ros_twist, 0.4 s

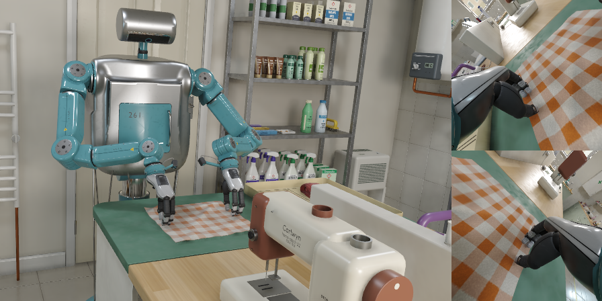R 496 -35 878, 0 -1 -100, 100 6 0, 31, tips 15 24 125, 21 70 125, 4 69 125. L 472 208 879, 0 -1 -100, -100 -8 0, 31, tips 15 -24 125, 21 -70 126, 4 -70 125. Base. Camera 1838 -492 1417, -88 43 -21, 42 90 7

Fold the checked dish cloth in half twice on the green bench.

right_twist: {linear: {x: 0.000, y: 0.001, z: -0.011}, angular: {x: 0.00, y: 0.00, z: 0.00}}
right_gripper: {position: 0.031}
right_thumb: {thumb_x: 0.000, thumb_y: 0.000, thumb_z: 0.000}
right_index: {index_x: 0.000, index_y: 0.000, index_z: 0.000}
right_middle: {middle_x: 0.000, middle_y: 0.000, middle_z: 0.000}
left_twist: {linear: {x: 0.000, y: 0.000, z: -0.011}, angular: {x: 0.00, y: 0.00, z: 0.00}}
left_gripper: {position: 0.031}
left_thumb: {thumb_x: 0.000, thumb_y: 0.000, thumb_z: 0.000}
left_index: {index_x: 0.000, index_y: 0.000, index_z: 0.000}
left_middle: {middle_x: 0.000, middle_y: 0.000, middle_z: 0.000}
cmd_vel: {linear: {x: 0.000, y: 0.000}, angular: {z: 0.000}}
